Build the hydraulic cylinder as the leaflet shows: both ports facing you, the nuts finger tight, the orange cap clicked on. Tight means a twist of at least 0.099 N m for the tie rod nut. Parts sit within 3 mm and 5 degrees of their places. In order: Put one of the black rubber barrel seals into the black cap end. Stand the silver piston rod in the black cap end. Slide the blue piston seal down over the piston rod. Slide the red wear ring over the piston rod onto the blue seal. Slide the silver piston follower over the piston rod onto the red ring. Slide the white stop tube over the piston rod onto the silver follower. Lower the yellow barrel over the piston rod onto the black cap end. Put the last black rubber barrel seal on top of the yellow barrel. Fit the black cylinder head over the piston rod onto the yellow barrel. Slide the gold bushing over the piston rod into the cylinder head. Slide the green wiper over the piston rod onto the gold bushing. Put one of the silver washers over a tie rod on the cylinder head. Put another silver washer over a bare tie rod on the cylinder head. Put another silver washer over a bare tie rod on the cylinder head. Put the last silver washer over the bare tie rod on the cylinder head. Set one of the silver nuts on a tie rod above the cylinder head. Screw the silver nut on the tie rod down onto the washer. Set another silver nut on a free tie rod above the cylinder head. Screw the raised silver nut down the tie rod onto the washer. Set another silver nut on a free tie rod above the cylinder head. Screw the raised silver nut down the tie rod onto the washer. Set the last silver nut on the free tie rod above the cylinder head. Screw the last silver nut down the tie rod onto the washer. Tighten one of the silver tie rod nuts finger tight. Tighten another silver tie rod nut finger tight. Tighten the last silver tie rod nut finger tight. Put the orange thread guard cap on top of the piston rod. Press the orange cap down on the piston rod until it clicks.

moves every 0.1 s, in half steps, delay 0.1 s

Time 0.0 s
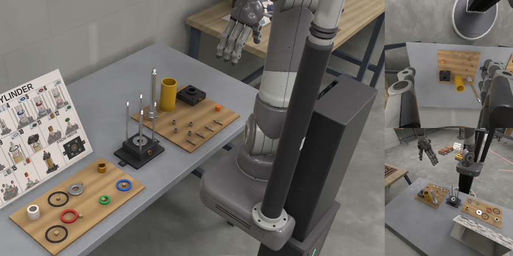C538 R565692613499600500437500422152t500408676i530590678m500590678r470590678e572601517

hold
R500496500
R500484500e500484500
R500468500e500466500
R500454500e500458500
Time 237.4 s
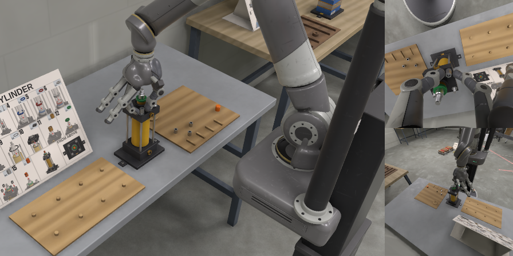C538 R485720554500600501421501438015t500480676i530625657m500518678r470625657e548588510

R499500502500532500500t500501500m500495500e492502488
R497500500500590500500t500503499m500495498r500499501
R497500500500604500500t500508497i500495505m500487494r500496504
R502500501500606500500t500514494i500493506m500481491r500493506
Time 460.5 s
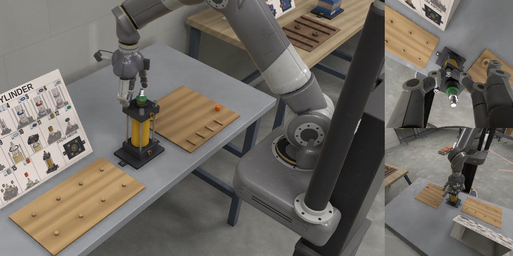C538 R472720565500600500520500598008t500482675i530599675m500514678r470601674e532598506

Rt500504499i500501500m500494498r500501500
Rt500499500i500497502m500501500r500502499
Rt500498500m500502500
Rt500497500m500502500
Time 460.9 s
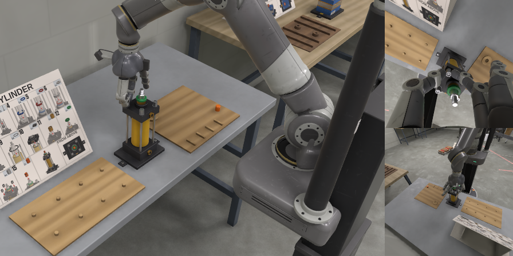C538 R472720565500600500523500597011t500481676i530602674m500515679r470601674e532598506

Rt500496499m500502499
Ri500505497m500504499r500506497
Rt500499500i500510494r500510494
Ri500514490r500514491
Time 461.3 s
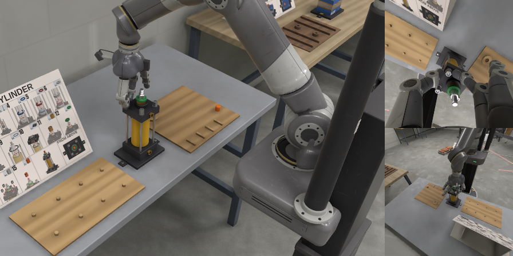C538 R472721565501600500524500597018t500477675i530602674m500519678r470605672e532598506

Ri500516488r500512491
Rr500510492
hold
Ri500506495r500510492
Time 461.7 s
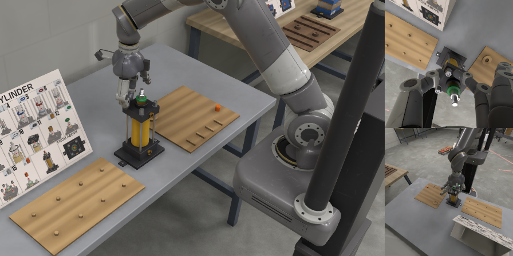C538 R472721565501600500524500597020t500477676i530615665m500521678r470616664e532598506

Ri500505496
Ri500505496
R500496500500498500500i500505496r500503497
R500484500500494500500i500505495
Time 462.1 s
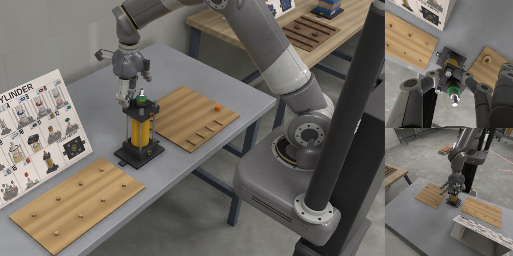C538 R472720565501600500523500597020t500477676i530620661m500521678r470624658e532598506

R500468500500486500500i500504496r500502498
R500460500500466500500i500504496
R502460501498448499500i500503497
R503466500498442499500
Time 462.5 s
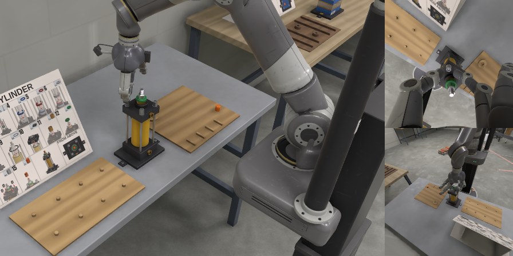C538 R472713565501600500504500600020t500477676i530620661m500521678r470623659e535595506

R505476497500442500500
R508484493500442500500i500503497
R510488490500442500500i500503497
R510494490500442500500i500506494
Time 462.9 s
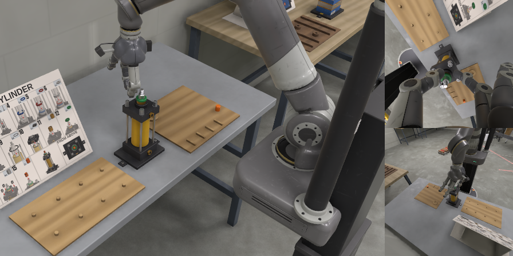C538 R474708564501600500459500591020t500477676i530618663m500521678r470623659e540592508

R513496490500442500500
R512498489500442500500
R512500489501444498500
R513502487500444497500
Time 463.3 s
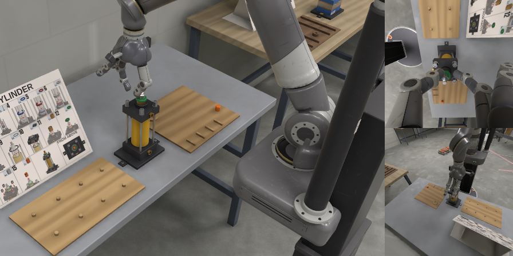C538 R477708561500600501423500564020t500477676i530619662m500521678r470623659e545589509

R514502489498442499500
R514504489500442500500
R514506489500442500500
R513506487500442500500
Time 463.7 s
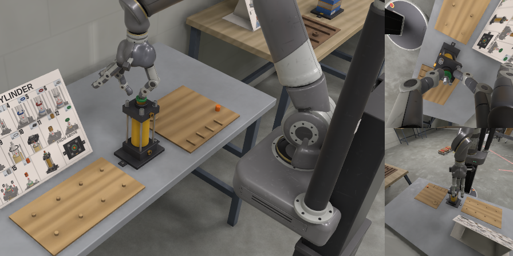C538 R480708558500600501403500523020t500477676i530619662m500521678r470623659e548588510

R512506489500442500500
R514508489500444500500
R514510489500444500500
R512518489500444500500
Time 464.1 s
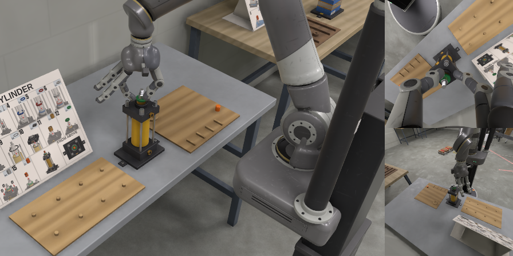C538 R483710556500600501403500478020t500477676i530619662m500521678r470623659e552586511

R509524492498448499500
R505530497498462499500
R501532498500480500500
R500528500e484508500
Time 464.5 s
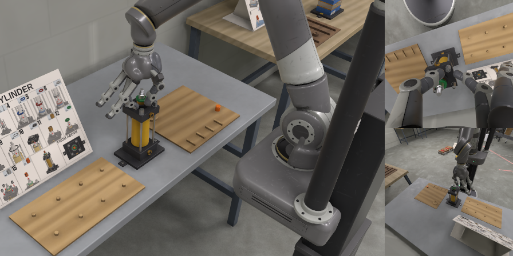C538 R485716554500600501416500446020t500477676i530619662m500521678r470623659e552587513

R500522500500498500500
R500514500
hold
R501502498
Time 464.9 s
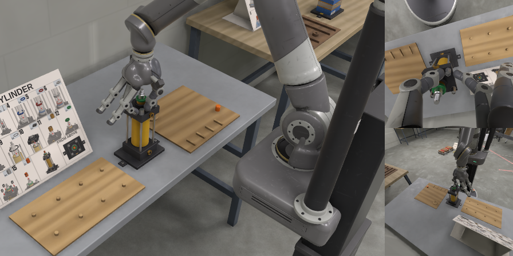C538 R485720554500600501417500444020t500477676i530619662m500521678r470623659e549588514

hold
hold
hold
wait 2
R500500500500498500500t500504500m500496500r500502498
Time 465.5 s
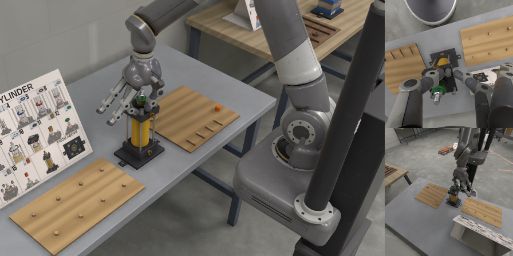C538 R485720554500600501417500444020t500477676i530619662m500521678r470623659e549588514

hold
Rt500504500m500496500
Rt500499500m500496500r500502498
Rt500499500m500496500
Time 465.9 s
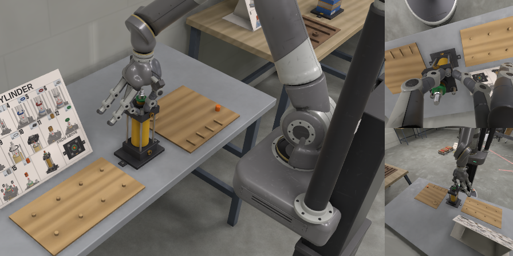C538 R485720554500600501417500444013t500480676i530619662m500517678r470622659e549588514

Rm500496500
Rm500495500
Rt500503499m500496498
Rt500511496i500503498m500484493r500499500
R502500501t500519492i500499501m500474486r500496503
Rt500520491i500495504m500471484r500493505
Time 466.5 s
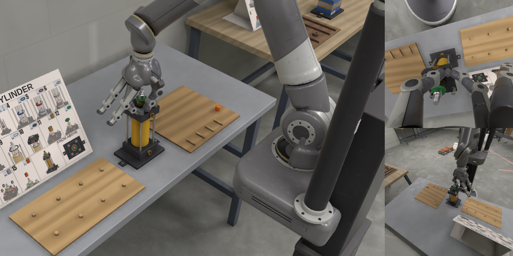C538 R485720554500600501417500444008t500480676i530619662m500512678r470621661e549588514

Rt500520491i500492506m500471484r500495504
R500498500500502500500t500519492i500492506r500497502
R500498500500514500500i500494504r500499501
R500498500500526500500i500494504r500498501
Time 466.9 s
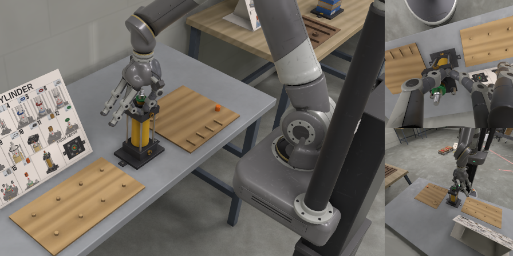C538 R485721554500600501417500444006t500482675i530613667m500512677r470610669e549588514

R500498500500532500500i500495503r500497502
R502498501500532500500i500495503
R502498501500530500500i500495503r500497502
R500498500500528500500
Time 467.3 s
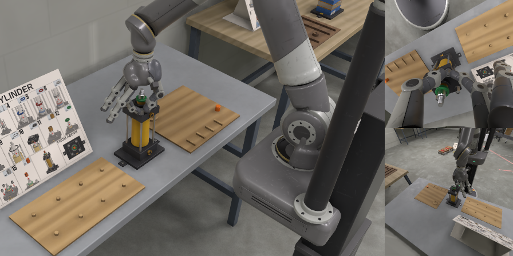C538 R485721554500600500407500464006t500482675i530606671m500512677r470608670e549589513

R500498500501516498500i500496502
Rt500514494i500498501m500477489
Rt500505498i500501500m500492497r500501500
Rt500499500i500503499m500501500
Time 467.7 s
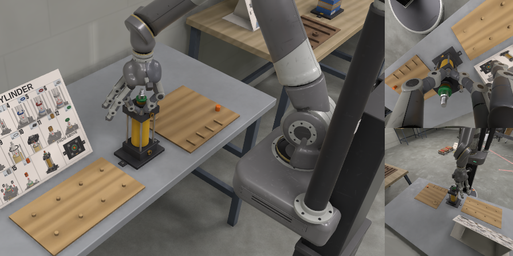C538 R485721554500600501403501476006t500482675i530601674m500512677r470606672e548589512

Rt500498500m500502500
Rt500497500i500501499m500503500
Ri500502498
Rt500498500i500503498
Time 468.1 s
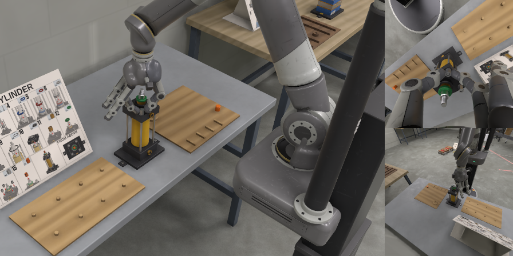C538 R485720554500600501403501476012t500479675i530604673m500515678r470605672e548589512

Rt500499500i500509494m500504500r500509494
Ri500516489
Rr500514489
Ri500510492m500502500
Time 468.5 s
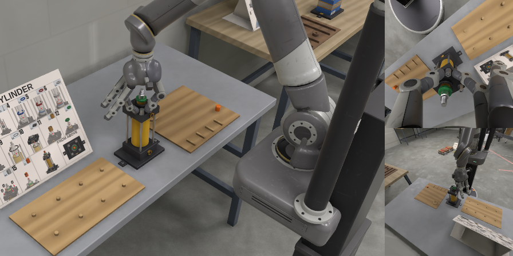C538 R485720554500600501403501476017t500478675i530608670m500518678r470611668e548589512

Ri500505496r500510492
Ri500505496
Ri500507494r500504496
Ri500505496
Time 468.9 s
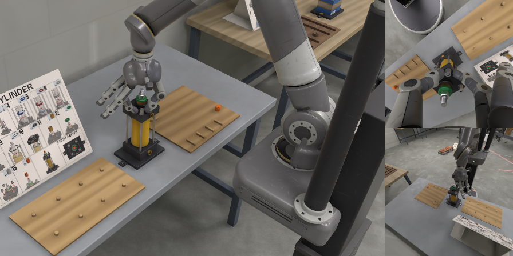C538 R485720554500600501403501476019t500478675i530616664m500520678r470623659e548589512

Ri500505496
R500500500500492500500i500505496
R499500502500484500500t500503500i500504496m500496500
R500500503500488500500t500504500i500503497
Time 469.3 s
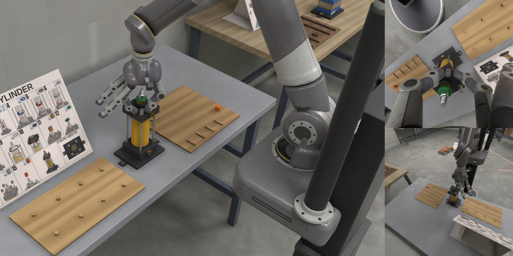C538 R485720554500600501404501474019t500478675i530622660m500520678r470624657e548589512

Rm500496500
Rt500504500m500496500
Rt500499500m500496500
Rm500496500
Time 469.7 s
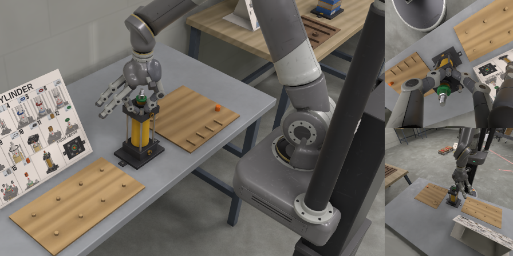C538 R485720555500600501405501469011t500481676i530624657m500516678r470624657e548589513

Rt500504499m500495498r500500501
Rt500513496i500494505m500484493r500497503
Rt500520492i500493506m500474487r500493506
Rt500520491i500492506m500472485r500493506
